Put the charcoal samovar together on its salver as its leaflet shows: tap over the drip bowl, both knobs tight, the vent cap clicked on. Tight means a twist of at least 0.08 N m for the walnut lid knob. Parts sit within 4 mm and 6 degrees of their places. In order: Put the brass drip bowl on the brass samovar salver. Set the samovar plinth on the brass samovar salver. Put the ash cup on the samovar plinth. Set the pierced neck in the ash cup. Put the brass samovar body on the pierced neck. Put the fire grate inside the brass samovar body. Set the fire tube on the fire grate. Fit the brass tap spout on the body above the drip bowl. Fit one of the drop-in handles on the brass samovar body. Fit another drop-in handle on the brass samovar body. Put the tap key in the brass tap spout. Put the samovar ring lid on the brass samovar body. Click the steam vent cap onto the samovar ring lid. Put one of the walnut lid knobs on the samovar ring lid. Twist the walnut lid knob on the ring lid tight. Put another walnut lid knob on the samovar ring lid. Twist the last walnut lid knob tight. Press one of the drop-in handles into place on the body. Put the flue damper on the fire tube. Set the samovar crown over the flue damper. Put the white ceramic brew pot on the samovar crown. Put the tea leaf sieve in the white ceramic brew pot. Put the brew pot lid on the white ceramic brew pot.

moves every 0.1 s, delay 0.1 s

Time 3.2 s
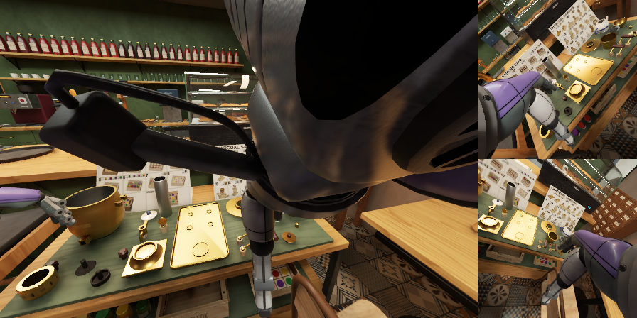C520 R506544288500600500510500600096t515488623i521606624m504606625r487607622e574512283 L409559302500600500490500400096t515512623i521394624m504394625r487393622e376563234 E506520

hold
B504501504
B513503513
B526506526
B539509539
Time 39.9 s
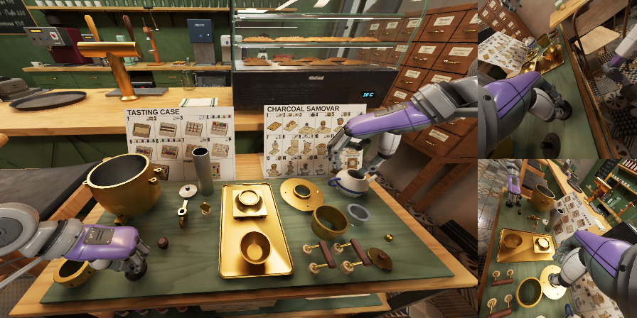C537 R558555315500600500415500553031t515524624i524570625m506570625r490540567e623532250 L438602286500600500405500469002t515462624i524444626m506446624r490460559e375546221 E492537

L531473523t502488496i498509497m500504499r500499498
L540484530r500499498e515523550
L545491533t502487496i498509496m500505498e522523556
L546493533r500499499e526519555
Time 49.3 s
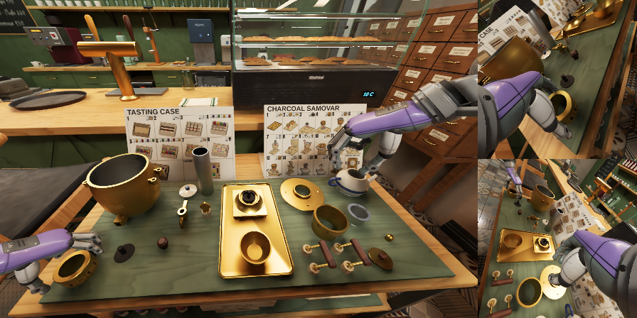C537 R558555315500600500415500553031t515524624i524570625m506570625r490540567e623532250 L401608286500600500443500418082t515502624i524405626m507405626r490460566e375527202 E492537

Lt500487500i500511500m500512500
Lt500488500i500511500m500512500
Lt500498500i500499500m500500499
Lt501487500i499504500m500504499r500500498
Lt501474497i499510500m499509498r500500497
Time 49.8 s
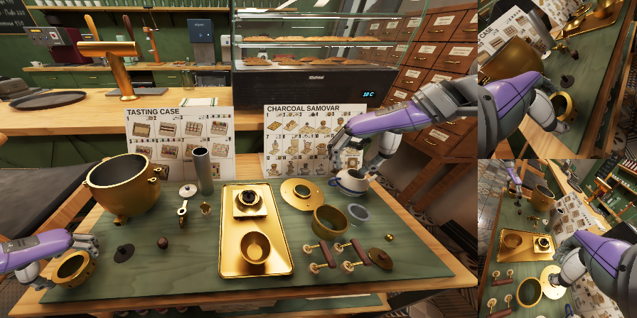C537 R558555315500600500415500553031t515524624i524570625m506570625r490540567e623532250 L401608286500600500443500418064t515493624i524413626m507414625r490460566e375527202 E492537

Lt502469495i499515499m499513497
Lr500500497
Lt502468494i499519498m500517497r500500497
L500499500
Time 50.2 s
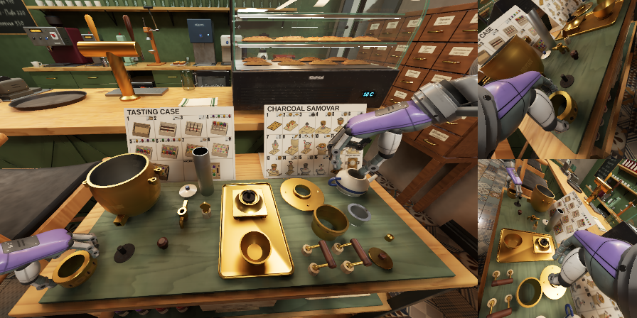C537 R558555315500600500415500553031t515524624i524570625m506570625r490540567e623532250 L401608286500600500443500418060t515489625i524413626m506415625r490460562e375527202 E492537

L500497500r500499497
L500492500
L500484500
L503474502500499500500t502467493i498517498r500499497
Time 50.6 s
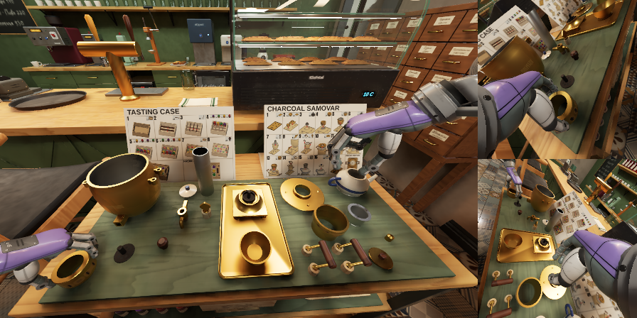C537 R558555315500600500415500553031t515524624i524570625m506570625r490540567e623532250 L401606286500600500443500418060t515490625i524414625m506415625r490459559e376526201 E492537

L508463505500498500500
L520462510500497500500
L535469516500494500500
L546480521500492500500
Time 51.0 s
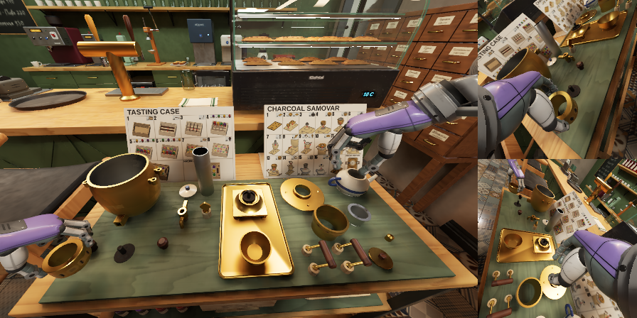C537 R558555315500600500415500553031t515524624i524570625m506570625r490540567e623532250 L407593289500600500446500416060t515490625i524414625m506415625r490458556e376525202 E492537

L551487524500491500500
L551490524500491499500e498543543
L552490525500490499500e502545550
L552489525501490500500
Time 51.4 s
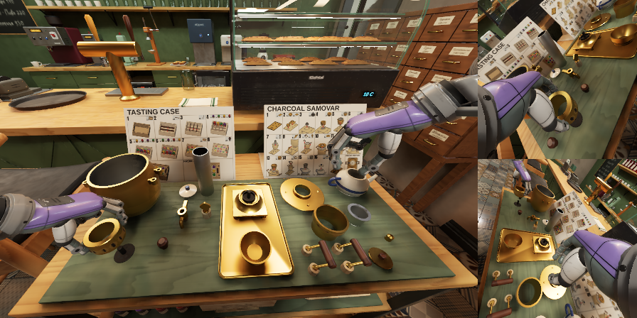C537 R558555315500600500415500553031t515524624i524570625m506570625r490540567e623532250 L427588298500600499457499410060t515490624i524414625m506415625r490458556e375542218 E492537

L554490525501490500500
L553490524500491500500
L553490524500491500500
L552490524500491500500
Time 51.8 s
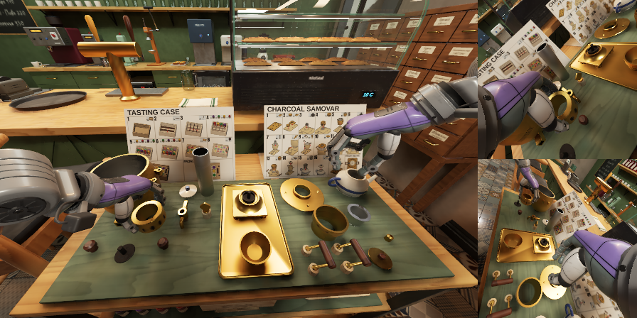C537 R558555315500600500415500553031t515524624i524570625m506570625r490540567e623532250 L449584309500600500470499405060t515490624i524414625m506415625r490458556e385557246 E492537

L553490524501491500500e544510562
L551491524501491500500
L552490524500491500500
L552490524500491500500
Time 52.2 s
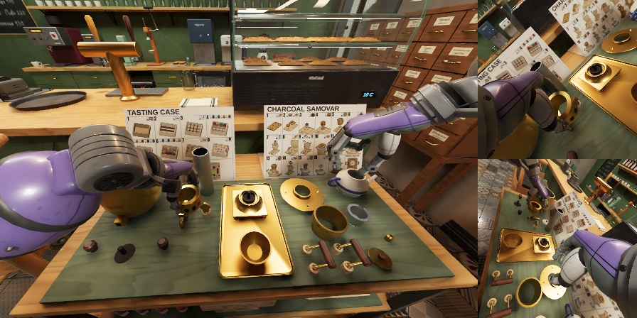C537 R558555315500600500415500553031t515524624i524570625m506570625r490540567e623532250 L470580319500600500483500401060t515490624i524414625m506415625r490458556e404560270 E492537

L553490524501491500500
L552493524501491500500
L552496524500491500500e554489528
L548508522500492500500e543483521
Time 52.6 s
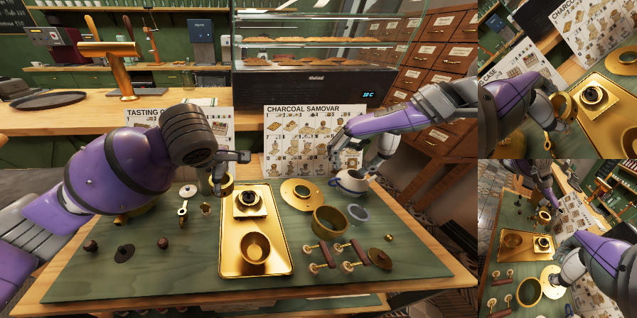C537 R558555315500600500415500553031t515524624i524570625m506570625r490540567e623532250 L492577329500600499496499400060t515490624i524414625m506415625r490458556e428558284 E492537

L539524518501493500500e530483514
L526534512501496499500e518497505
L513534506501498499500e508509499
L504524502
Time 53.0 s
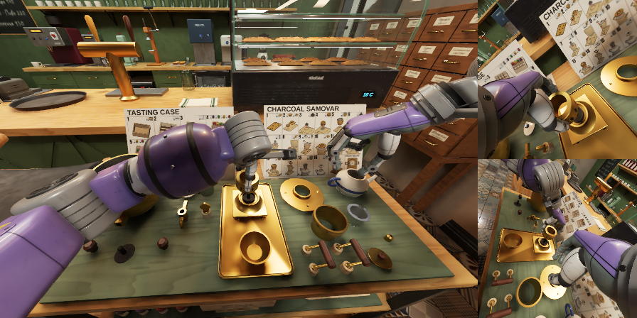C537 R558555315500600500415500553031t515524624i524570625m506570625r490540567e623532250 L506587336499600500505500400060t515490624i524414625m506415625r490458556e437555288 E492537

L500512500
hold
hold
L499499500
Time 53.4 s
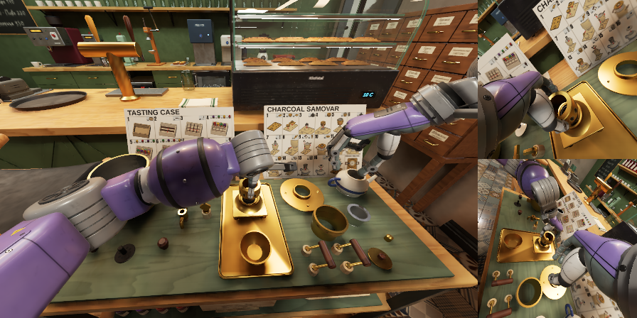C537 R558555315500600500415500553031t515524624i524570625m506570625r490540567e623532250 L507592336500600500505500400060t515490624i524414625m506415625r490458556e437557287 E492537

hold
hold
hold
L500504500499500499500
L499509499498500499500
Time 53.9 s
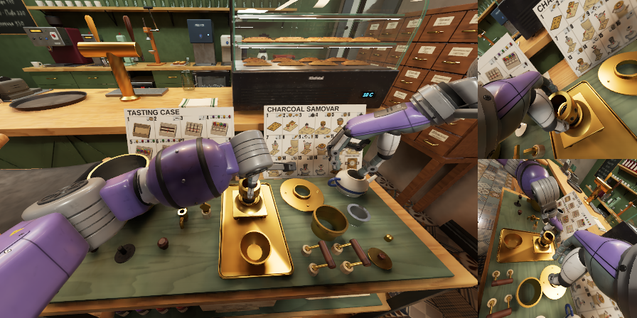C537 R558555315500600500415500553031t515524624i524570625m506570625r490540567e623532250 L507592336500600500505500400060t515490624i524414625m506415625r490458556e437558287 E492537

L499511499498500499500
L500510500
L500510500
L500509500
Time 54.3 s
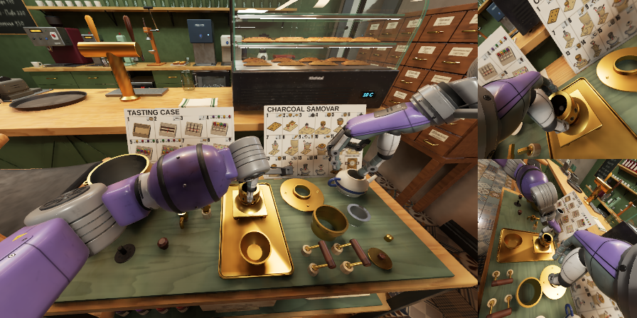C537 R558555315500600500415500553031t515524624i524570625m506570625r490540567e623532250 L506597336501600498505498400060t515490624i524414625m506415625r490458556e436560286 E492537

L500506500
hold
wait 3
L500502500t501483498i499509500m501508499
Lt500501500i500501500m500501500
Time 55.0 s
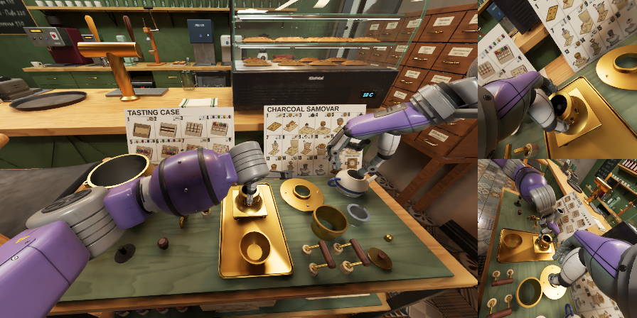C537 R558555315500600500415500553031t515524624i524570625m506570625r490540567e623532250 L506599336501600499505499400061t515491624i524414625m506415625r490458556e436561286 E492537

Li500499500m500499500
Lt500501500i500498500m500498500
Lt500501500i500498500m500498500
Lt500502500i500497500m500497500
Lt500509500i500492500m500492500r500501504
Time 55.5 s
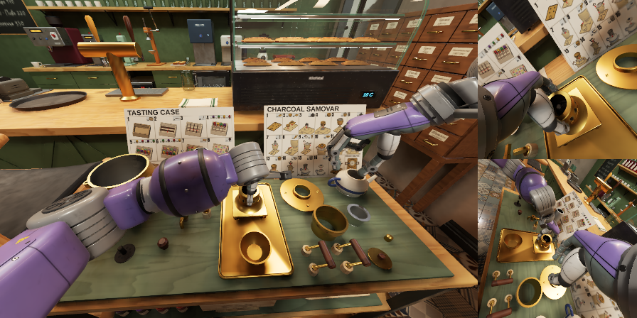C537 R558555315500600500415500553031t515524624i524570625m506570625r490540567e623532250 L506599336501600498505498400067t515494624i524411625m506413625r490458556e436561286 E492537

Lt500508500m500492500r500501505
Lt500505500i500497500m500496500r500501505
L500499500r500501506
L500494500
